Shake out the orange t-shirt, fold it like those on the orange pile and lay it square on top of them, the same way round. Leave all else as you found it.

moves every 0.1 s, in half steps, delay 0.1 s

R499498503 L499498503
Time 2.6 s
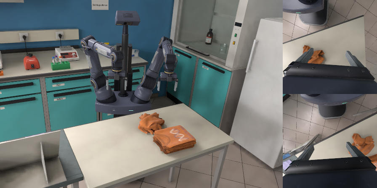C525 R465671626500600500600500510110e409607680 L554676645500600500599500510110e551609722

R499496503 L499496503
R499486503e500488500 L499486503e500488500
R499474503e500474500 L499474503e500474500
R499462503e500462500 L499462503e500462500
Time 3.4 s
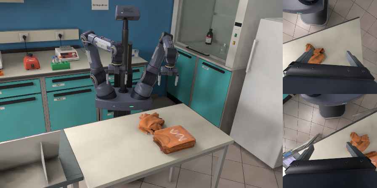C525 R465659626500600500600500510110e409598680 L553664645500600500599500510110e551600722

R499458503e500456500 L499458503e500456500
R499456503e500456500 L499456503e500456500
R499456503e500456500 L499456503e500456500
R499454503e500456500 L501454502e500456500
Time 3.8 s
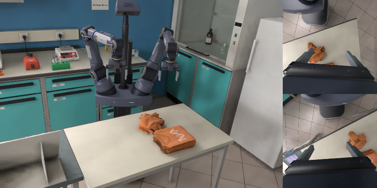C525 R465650626500600500600500510110e409589680 L553655645500600500599500510110e551591722

R499456503e500458500 L501456502e500458500
R499458503e500458500 L499456503e500458500
R499456503e500456500 L499454503e500458500
R499458503e500456500 L498458501e500456500
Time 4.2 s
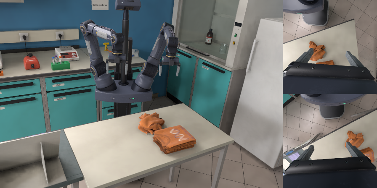C525 R465641626500600500600500510110e409580680 L554646645500600500599500510110e551582722

R499456503e500456500 L499458503e500456500
R499454503e500456500 L499456503e500456500
R499456503e500456500 L499456503e500456500
R499466503e500456500 L499466503e500456500
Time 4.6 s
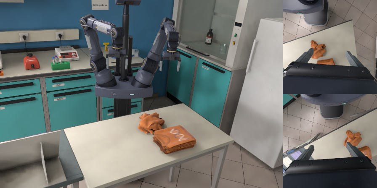C525 R465632626500600500600500510110e409571681 L554637645500600500599500510110e551573722

R499480503e499468498 L499480503e500468500
L499490503
hold
hold
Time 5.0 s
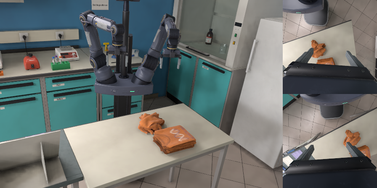C525 R465629626500600500600500510110e409564680 L554633645500600500599500510110e551566722

hold
hold
B501499502
B504493511
R498498501 B509484527
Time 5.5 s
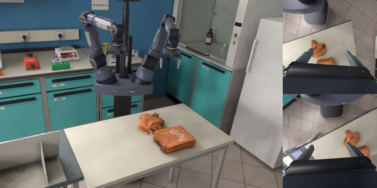C525 R465629626500600500599500510110e409564680 L554633645500600500599500511110e551566722

B516474544
B521466556
B526460567
B527458571
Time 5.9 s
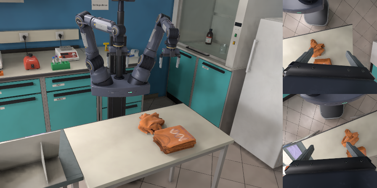C525 R467628618500600500597500524110e405564666 L553633648500600500597500524110e542566724

B526460569
B524463564
B520469554
B514477539
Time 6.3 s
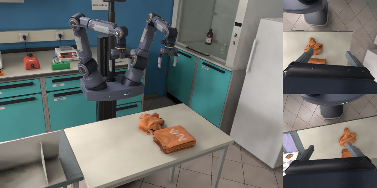C525 R472629606500600500591500542110e402564641 L550633652500600500591500542110e524566725

B508487521
hold
hold
hold
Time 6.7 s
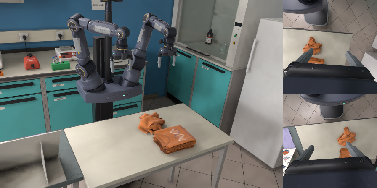C525 R474628603500600500588500547110e402564631 L549633653500600500588500547110e518566724

hold
hold
hold
hold
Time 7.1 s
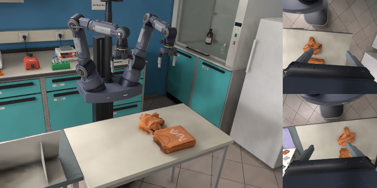C525 R475629603500600500588500547110e402564631 L549633653500600500588500547110e518566724

L499508498498506501500
L499520492496514501493
L501534483492524502500
L501544479490530503488
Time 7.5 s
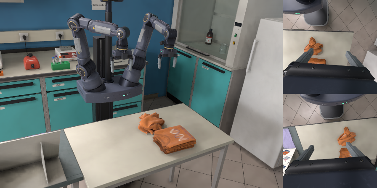C525 R475629603500600500588500547110e402564631 L550636652499600499591502541110e518566724

L501550477490532501500
L500550475490532501493
L502548474489532504500
L507546475489532504495
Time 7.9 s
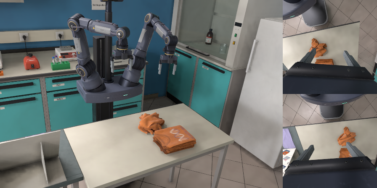C525 R475628603500600500588500547110e402564631 L550647646496600492598506518093e520566720

L505546477490532501500
L503548476490532501496
L501548477488534502500
L501550477489534504495
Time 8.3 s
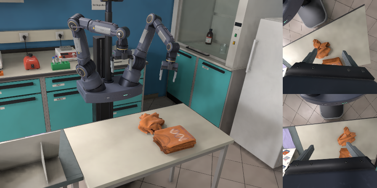C525 R475628603500600500588500547110e402564632 L551657641491599487599509494084e524566713

L501550479490532503500
L501548479490532501495
L501550477488534502500
L501550477489532504495
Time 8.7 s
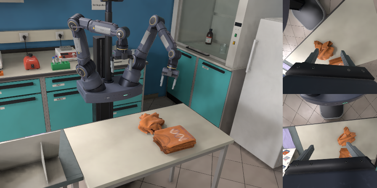C525 R475628603500600500588500547110e402564632 L552668636485597483595509470074e529567705

L501550477490532503500
L501548479490532501495
L500548479490532501500
L498550480489532504496
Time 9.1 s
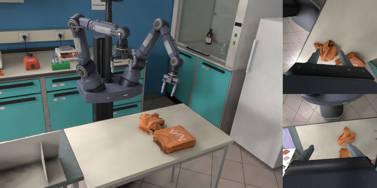C525 R475628603500600500588500547110e402564632 L553680630477595480583508445064e538572694

L500550479489532504500
L502550480490532501495
L500550481490534501500
L502548480490534501495
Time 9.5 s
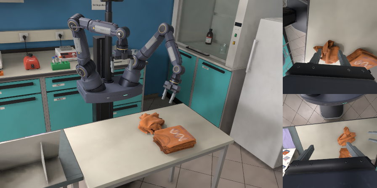C525 R475628603500600500588500547110e402564632 L553689626471593479570506429055e545577689

L501546477489532504500
L499544477490530503500
L499536484492524502500
L498526488494520500500
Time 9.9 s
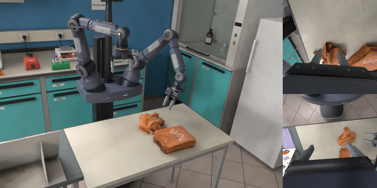C525 R475628603500600500588500547110e402564632 L553699621464591480552502414050e554586683

L498512494496510499500
L497504499498504501503
L498498501500500500500
hold
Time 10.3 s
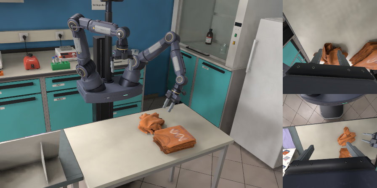C525 R475628603500600500588500547110e402564632 L553702620462590481546500411050e557590681

L498498501500500500496
hold
hold
hold
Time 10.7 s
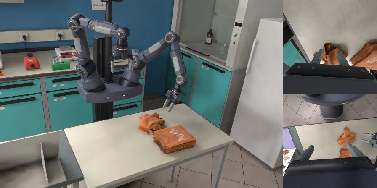C525 R475628603500600500588500547110e402564632 L553702620462590481546500411048e557591681

hold
L497496503
hold
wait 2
L495508497499500498503
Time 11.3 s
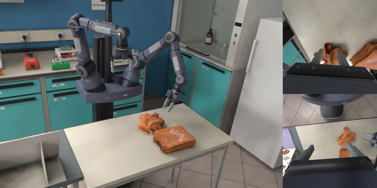C525 R475628603500600500588500547110e402564632 L553702620462590481546500411048e557590681

L490518495499498498493
L487530492
L486540488500500500486
L485544486
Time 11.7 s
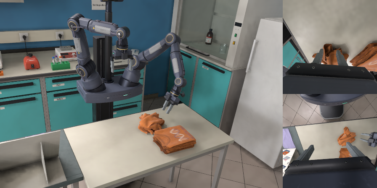C525 R475628603500600500588500547110e402564632 L551707619463591480546500411037e558592679

L483542487
L484534490499498498500
L489524491
hold
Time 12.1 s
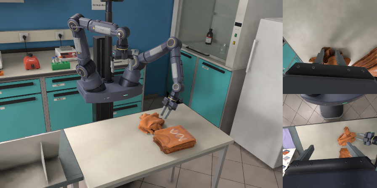C525 R475628603500600500588500547110e402564632 L548715616463591480547500412037e560598673

L497502499500500500503
hold
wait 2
L499498503500500500503
L499498503500500500503
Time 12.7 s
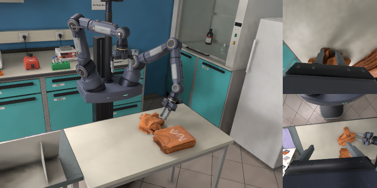C525 R475628603500600500588500547110e402564632 L548716616463591480547500412037e561599672

L498498501500500500496
L498498501
hold
hold
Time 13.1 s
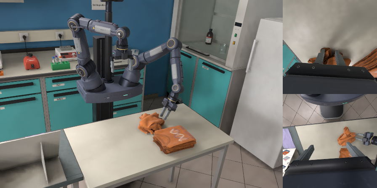C525 R475628603500600500588500547110e402564632 L548716616463591480547500412035e561599672

hold
L496500501
L494504500
L492506501
L492508501
L494508500
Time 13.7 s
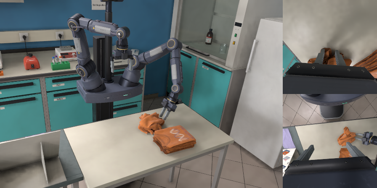C525 R475628603500600500588500547110e402564632 L547717616463591480547500412035e561600672

L493508498
L493508498
L493508498
L496506499
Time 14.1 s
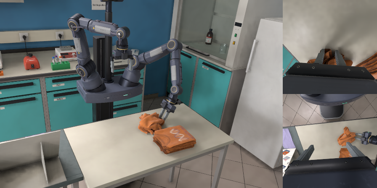C525 R475628603500600500588500547110e402564632 L546719615463591480547500412035e561601671

L496506499
L494506500
L491508499
L491510499
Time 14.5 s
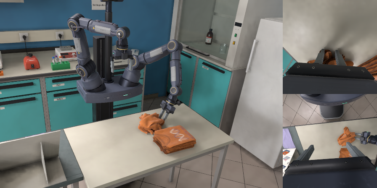C525 R475628603500600500588500547110e402564632 L545721615463591480547500412035e562602670

L498498501
hold
hold
hold
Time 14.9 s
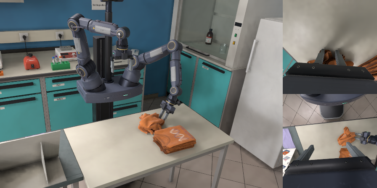C525 R475629603500600500588500547110e402564632 L545721615463591481547500412035e561602670

hold
hold
L499498503500500500490
hold
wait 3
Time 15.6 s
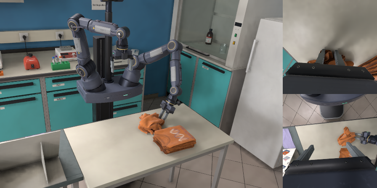C525 R475628603500600500588500547110e402564632 L545721615463591481547500412026e562602670

hold
L498500501500500500492
hold
hold
